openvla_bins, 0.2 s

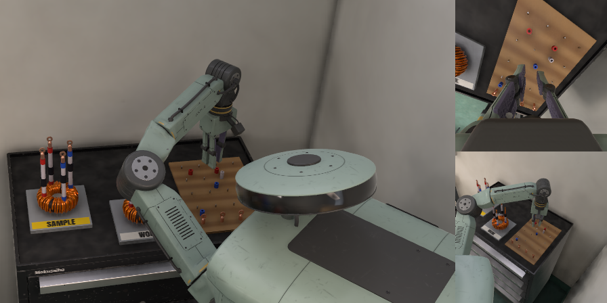R -36 15 2009, -10 82 56, 71 -33 62, 22. Base. Camera 1244, 10 -82 -56

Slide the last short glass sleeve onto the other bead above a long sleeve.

141 129 154 128 124 126 46 128 128 128
